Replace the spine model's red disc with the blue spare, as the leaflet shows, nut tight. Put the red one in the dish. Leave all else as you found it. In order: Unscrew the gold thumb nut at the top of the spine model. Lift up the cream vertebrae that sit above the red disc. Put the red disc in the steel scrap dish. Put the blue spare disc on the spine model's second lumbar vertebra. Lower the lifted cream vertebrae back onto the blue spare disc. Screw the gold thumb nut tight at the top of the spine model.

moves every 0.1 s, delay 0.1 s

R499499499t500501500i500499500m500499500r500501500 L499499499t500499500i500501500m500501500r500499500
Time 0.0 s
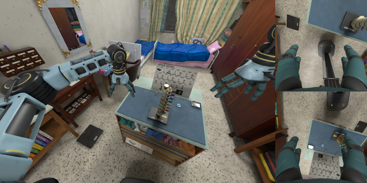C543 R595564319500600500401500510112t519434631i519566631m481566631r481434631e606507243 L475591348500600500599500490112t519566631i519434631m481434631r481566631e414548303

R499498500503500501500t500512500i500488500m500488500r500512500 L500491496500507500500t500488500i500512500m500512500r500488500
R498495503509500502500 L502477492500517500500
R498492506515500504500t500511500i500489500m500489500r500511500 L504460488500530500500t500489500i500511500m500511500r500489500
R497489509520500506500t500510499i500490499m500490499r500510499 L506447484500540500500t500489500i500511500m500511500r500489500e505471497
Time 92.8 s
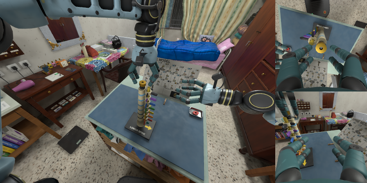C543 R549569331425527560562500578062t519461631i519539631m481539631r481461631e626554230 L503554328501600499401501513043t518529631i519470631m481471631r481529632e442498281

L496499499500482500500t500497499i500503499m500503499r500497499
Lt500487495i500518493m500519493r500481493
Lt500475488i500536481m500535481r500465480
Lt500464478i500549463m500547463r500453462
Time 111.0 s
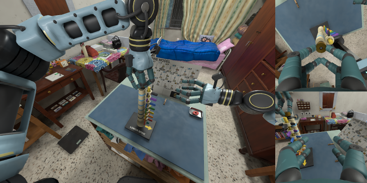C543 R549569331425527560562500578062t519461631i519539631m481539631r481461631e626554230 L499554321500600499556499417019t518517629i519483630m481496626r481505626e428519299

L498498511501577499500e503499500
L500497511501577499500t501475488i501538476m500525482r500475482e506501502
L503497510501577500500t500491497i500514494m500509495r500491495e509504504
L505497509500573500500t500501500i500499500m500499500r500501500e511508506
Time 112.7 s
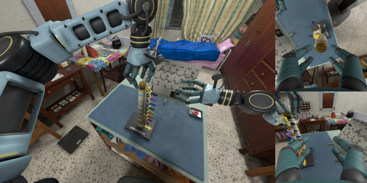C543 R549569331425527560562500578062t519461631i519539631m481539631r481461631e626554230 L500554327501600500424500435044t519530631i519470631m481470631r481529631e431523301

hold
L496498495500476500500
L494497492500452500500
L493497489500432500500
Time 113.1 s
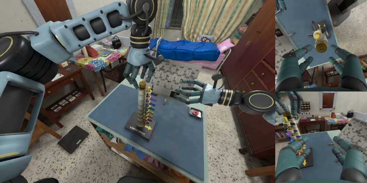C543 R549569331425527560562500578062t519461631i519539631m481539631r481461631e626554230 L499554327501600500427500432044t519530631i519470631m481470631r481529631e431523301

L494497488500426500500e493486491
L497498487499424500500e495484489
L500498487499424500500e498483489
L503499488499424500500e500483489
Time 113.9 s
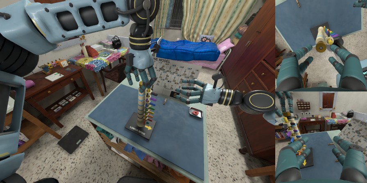C543 R549569331425527560562500578062t519461631i519539631m481539631r481461631e626554230 L500553320500600500576499435044t519530631i519470631m481470631r481529631e428513295

L510500497500424500500e514482488
L511499499500424500500e516483487
L511499502500424500500e517485488
L509499504500424500500e517486488
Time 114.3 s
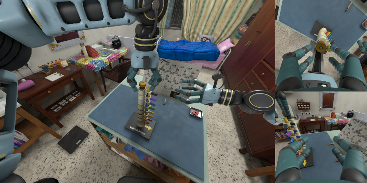C543 R549569331425527560562500578062t519461631i519539631m481539631r481461631e626554230 L503553319500600500599500517044t519530631i519470631m481470631r481529631e432507291

L508499507500424500500e517487488
L505499508500424500500e517488488
L504500510500424500500e517489488
L501500510500424500500e515490488
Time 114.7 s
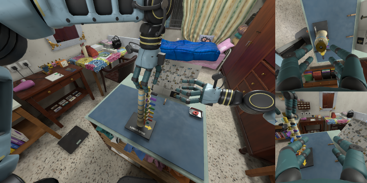C543 R549569331425527560562500578062t519461631i519539631m481539631r481461631e626554230 L507553321500600499550500586044t519530631i519470631m481470631r481529631e438503287

L499500511500424500500e514490488
L495499511500424500500e513490487
L493499510500424500500e508494493
L491500508500424500500e501499499
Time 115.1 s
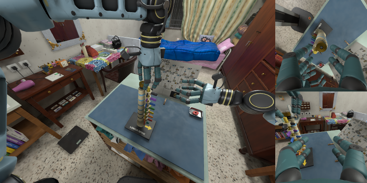C543 R549569331425527560562500578062t519461631i519539631m481539631r481461631e626554230 L507553325500600499466501594044t519530631i519470631m481470631r481529631e443499283

L490502506500424501500e495503504
L488502504500424501500e494501501
L487501502500428500500t500494500i500507500m500506500r500495501
L489500500500444500500t500488500i500513500m500512500r500489501
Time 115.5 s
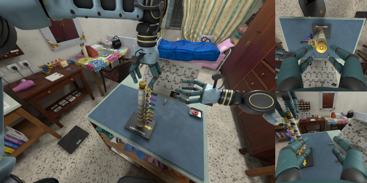C543 R549569331425527560562500578062t519461631i519539631m481539631r481461631e626554230 L504554328500600499406500534044t519530631i519470631m481470631r481529631e442499282

L493500499500463500500t500488500m500512500r500489501
L496500499500482500500t500497500i500503500m500503500r500497500
Lt500488496i500518493m500518494r500482493
Lt500474487i500538478m500537479r500463478
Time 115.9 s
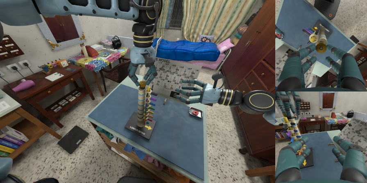C543 R549569331425527560562500578062t519461631i519539631m481539631r481461631e626554230 L502554328500600499402500482024t519520631i519480632m481480631r481520632e442497280

Lt500463476i500550458m500549459r500451459
Lt500463475i500550456m500538465r500462465
Lt500465478i500549459m500534470r500466471
L501498499500512500500t499467480i500548462m500532473r500468474
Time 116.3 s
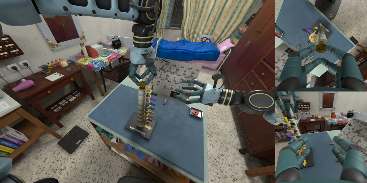C543 R549569331425527560562500578062t519461631i519539631m481539631r481461631e626554230 L502554328501600500402500481019t519517629i519482631m481495625r481504625e442497280

L505498499500535500500t499467481
L508499498500556500500t499468481i500547463m500532474r500469475
L510499496500569500500t500468482i500547464m500531475
L509499494500572500500i500546465r500470476
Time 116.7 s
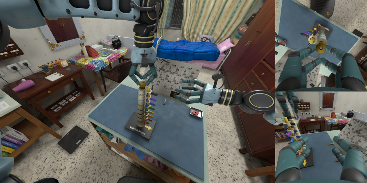C543 R549569331425527560562500578062t519461631i519539631m481539631r481461631e626554230 L503554328500600500401501511019t518517629i519482631m481495626r481504625e441499282

L509499492500573500500e499512513
L507499490500573500500t500469483i500545466m500530476r500471477
L505499488500574500500i500545467m500530477
L502499487500574499500t500470483m500529477r500471478
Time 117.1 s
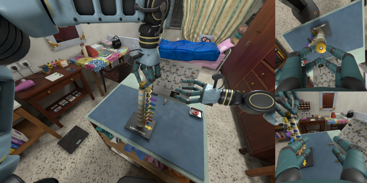C543 R549569331425527560562500578062t519461631i519539631m481539631r481461631e626554230 L506554326500600499441501581019t519517630i519482631m481495626r481504625e440503287

L500499487500574499500r500472478
L497499487500573499500t500470484e490511510
L495499487501573500500e490510509
L493499488501573500500e489511509
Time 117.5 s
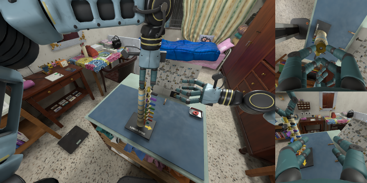C543 R549569331425527560562500578062t519461631i519539631m481539631r481461631e626554230 L507554322500600499523501597019t519517630i519482631m481495626r481504625e437507291

L491499490500574500500e489513510
L489499492500574500500e488515510
L488499494500574500500i500544468m500529478r500472479e488515510
L487499497500573499500e488516510
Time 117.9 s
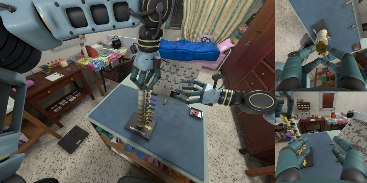C543 R549569331425527560562500578062t519461631i519539631m481539631r481461631e626554230 L505554319500600500588500548019t519517630i519482631m481495626r481504625e433511294

L487499499500573499500e490516510
L488499502500573499500e491516509
L488499504501574500500
L491499504500561500500t500471485i500544469m500528479
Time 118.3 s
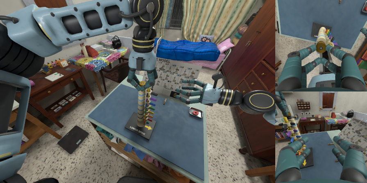C543 R549569331425527560562500578062t519461631i519539631m481539631r481461631e626554230 L501554319500600499594499466019t519517630i519482631m481495626r481504626e429516297

L494499503500539500500
hold
Lr500473480
hold
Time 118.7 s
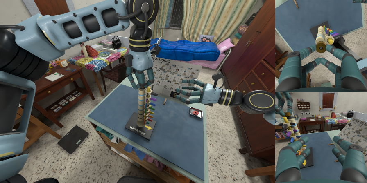C543 R549569331425527560562500578062t519461631i519539631m481539631r481461631e626554230 L499554320500600499563500422019t519517630i519482631m481495626r481504626e428519299

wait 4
L499498499
hold
hold
L498498500500508499500
L497498501500516499500
L497498502500523499500
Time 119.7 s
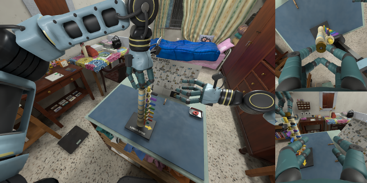C543 R549569331425527560562500578062t519461631i519539631m481539631r481461631e626554230 L499554321500600499561500421019t519517630i519482631m481495626r481504626e428519299

L497498502500524500500t499472486i500543470m500527480r500474481
L498498502501522500500
L498498502501519500500
L498498501500517499500e499497498
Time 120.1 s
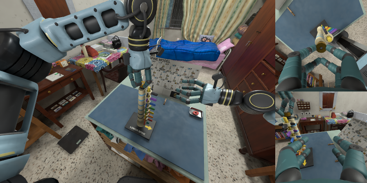C543 R549569331425527560562500578062t519461631i519539631m481539631r481461631e626554230 L498554321500600499539499408019t519518630i519483631m481495626r481504626e428521300

L498498501500516499500i500542471e499493496
L498498501500516499500m500527481
L498498501500515500500
L498498501500513500500
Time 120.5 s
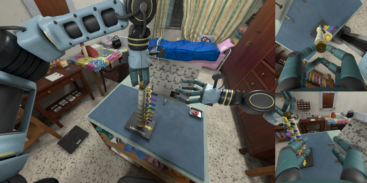C543 R549569331425527560562500578062t519461631i519539631m481539631r481461631e626554230 L498554322500600500522500402019t519518630i519483631m481495626r481504626e428520299

L499499500500510499500
L499499500500507499500
L499499499500506499500t499472486i501541472m500526481r500475482
L499498499500506500500
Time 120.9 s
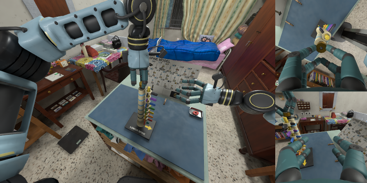C543 R549569331425527560562500578062t519461631i519539631m481539631r481461631e626554230 L498554323500600499510499400019t519518630i519483631m481495626r481504626e428520300

L499498499500506500500
L499498500500506500500
L499499499500506500500
L498499499500506499500
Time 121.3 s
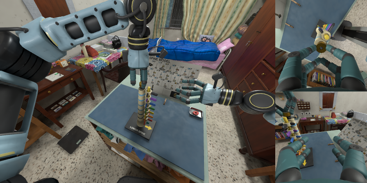C543 R549569331425527560562500578062t519461631i519539631m481539631r481461631e626554230 L498554323500600499504499400019t520518630i519483631m481495626r481504626e428521300

L498499499500506499500
L499499500500506499500
L499499499500500500500
hold
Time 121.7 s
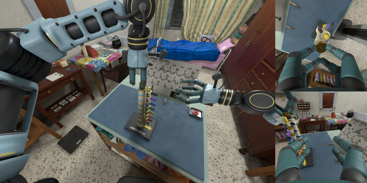C543 R549569331425527560562500578062t519461631i519539631m481539631r481461631e626554230 L498554323500600499499499400019t520518630i519483631m481495626r481504626e428521300

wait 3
Lt499474487i501540473m500525482r500476483
Lt499487495i501522491m500513493r500488493
Lt500501500i500499500m500499500r500501500
Lt500502500i500498500m500498500r500502500
L498500498t500504500i500496500m500496500r500504500
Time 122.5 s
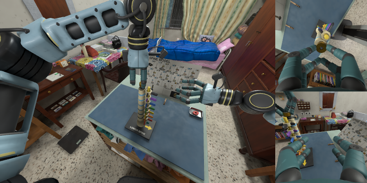C543 R549569331425527560562500578062t519461631i519539631m481539631r481461631e626554230 L498554324500600499501499400021t520519630i519482631m481494627r481505626e428521300

Lt499512500i500489499m500484502r500516502
Lt499514501i500486500m500481504r500520504
Lt499508501i500490500m500482504r500519504
Li500496500m500488502r500513503
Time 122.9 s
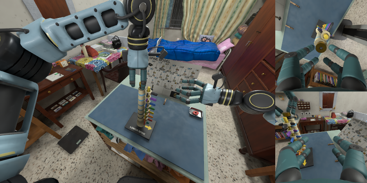C543 R549569331425527560562500578062t519461631i519539631m481539631r481461631e626554230 L498554323500600499500499400040t519529631i519473631m481482628r481517628e428521300

Lm500493501
L499499499t500499500r500504501
L499495499m500497500
L499488499m500498500r500502500e502488494
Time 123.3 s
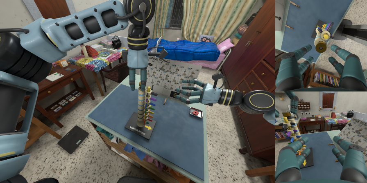C543 R549569331425527560562500578062t519461631i519539631m481539631r481461631e626554230 L498554323500600499500499400047t519532631i519469631m481471631r481529631e428521300

L495480499e501484491
L490473500e499481488
L479468503e492481486
L467465507e486478482
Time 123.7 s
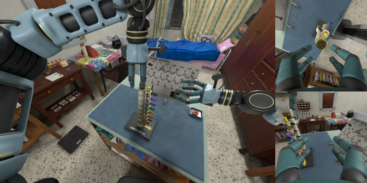C543 R549569331425527560562500578062t519461631i519539631m481539631r481461631e626554230 L497549323500600499500499400047t519531631i519469631m481469631r481531631e428517298

L458464510e481475476
L453464511e481477476
L456467510e485481478
L464473508e489487484
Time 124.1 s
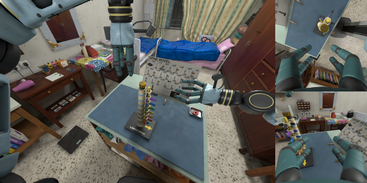C543 R549569331425527560562500578062t519461631i519539631m481539631r481461631e626554230 L485538326501600499500499400047t519531631i519469631m481469631r481531631e423509291

L476482505e494493490
L487491502
hold
L498499499
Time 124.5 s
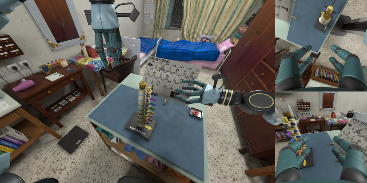C543 R549569331425527560562500578062t519461631i519539631m481539631r481461631e626554230 L476531329501600499500499400047t519531631i519469631m481469631r481531631e420506287

hold
hold
hold
hold
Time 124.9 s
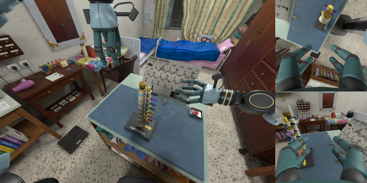C543 R549569331425527560562500578062t519461631i519539631m481539631r481461631e626554230 L475530329500600499500499400047t519531631i519469631m481469631r481531631e420506286

hold
hold
hold
hold
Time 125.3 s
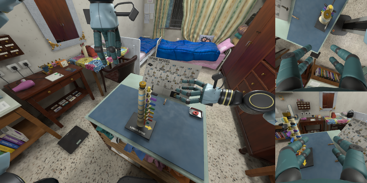C543 R549569331425527560562500578062t519461631i519539631m481539631r481461631e626554230 L475530329500600499500499400047t519531631i519469631m481469631r481531631e420506286

done
